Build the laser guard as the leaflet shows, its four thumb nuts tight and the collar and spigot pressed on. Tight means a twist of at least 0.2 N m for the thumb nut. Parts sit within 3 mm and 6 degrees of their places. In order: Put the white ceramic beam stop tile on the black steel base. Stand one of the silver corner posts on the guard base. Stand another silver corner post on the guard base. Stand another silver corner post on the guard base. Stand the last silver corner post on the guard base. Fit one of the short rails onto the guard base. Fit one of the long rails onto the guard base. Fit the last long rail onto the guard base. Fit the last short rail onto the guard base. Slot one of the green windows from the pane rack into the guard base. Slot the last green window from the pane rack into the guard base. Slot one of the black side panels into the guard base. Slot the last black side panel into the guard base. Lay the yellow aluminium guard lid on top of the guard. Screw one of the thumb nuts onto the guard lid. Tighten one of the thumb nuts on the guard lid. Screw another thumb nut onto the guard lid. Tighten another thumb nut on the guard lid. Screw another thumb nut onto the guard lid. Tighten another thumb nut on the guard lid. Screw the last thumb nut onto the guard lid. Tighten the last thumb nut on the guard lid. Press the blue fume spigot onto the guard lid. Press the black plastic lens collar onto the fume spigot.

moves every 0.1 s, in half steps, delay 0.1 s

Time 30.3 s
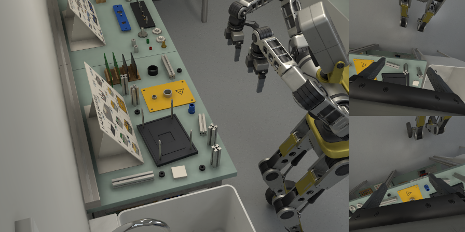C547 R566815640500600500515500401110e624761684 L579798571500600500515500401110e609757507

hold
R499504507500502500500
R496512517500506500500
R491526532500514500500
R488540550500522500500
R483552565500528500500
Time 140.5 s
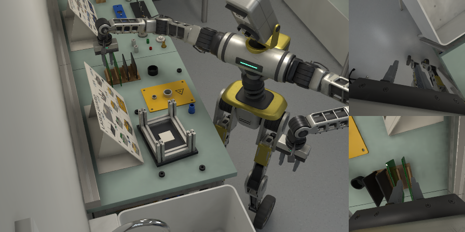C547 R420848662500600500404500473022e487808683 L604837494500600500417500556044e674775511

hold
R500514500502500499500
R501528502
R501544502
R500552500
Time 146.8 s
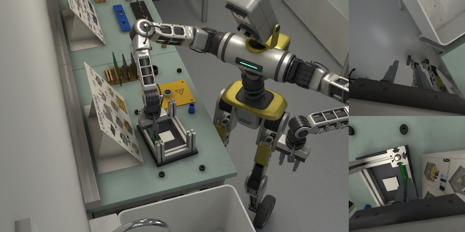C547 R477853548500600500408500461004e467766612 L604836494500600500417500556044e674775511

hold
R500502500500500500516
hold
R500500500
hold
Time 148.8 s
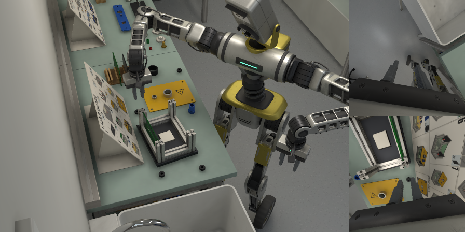C547 R460835591500600499406500465020e469781660 L604836494500600500417500556044e674775511

R455504604e544616556
R456504606503504501500e549586547
R457504608e549550547
R457504608503504501500e547522548
R455504608e544506545
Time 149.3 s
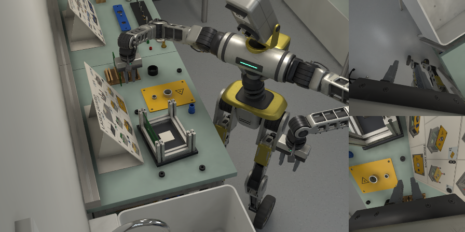C547 R449836619500600499405500468020e481808676 L604837494500600500417500556044e674775511

R455502608503504501500e541506537
R455504608
R454506607503502501500
R454510607503502501500
R457516603503504501500
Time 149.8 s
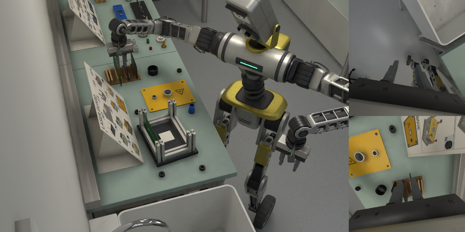C547 R438837647500600499405500470020e491811685 L604836494500600500417500556044e674775511

R463530590
R470542570
R482546542503502501500
R491538516
R497522503
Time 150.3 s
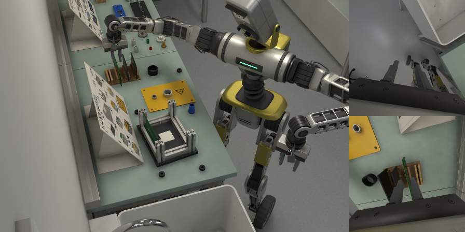C547 R431847665500600500404500472020e495813688 L604836494500600500417500556044e674775511

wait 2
R500500500
R500502500
R500514500
R500528500499500498500
R500542500
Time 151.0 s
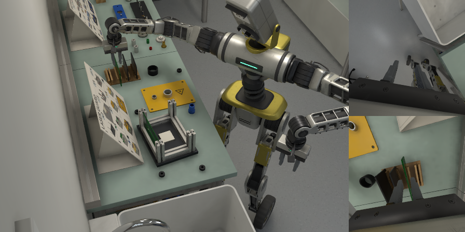C547 R431850665500600500404500473020e496814688 L604836494500600500417500556044e674775511

R500552500
R500544500
R500530500
R500514500
hold
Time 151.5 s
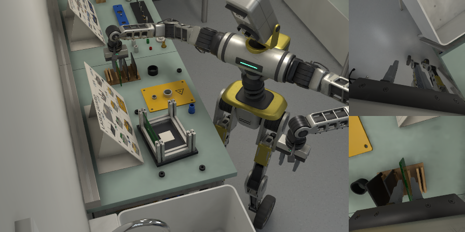C547 R431860665500600500404500472020e498816688 L604836494500600500417500556044e674775511

hold
R500500500500500500480
hold
hold
hold
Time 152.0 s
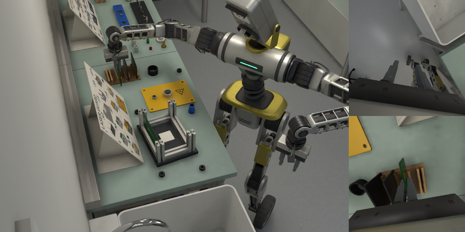C547 R431861665500600500404500472004e498816688 L604836494500600500417500556044e674775511

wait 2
R500484500
R500464500
R499434498
R504412494
R517406478500498500500
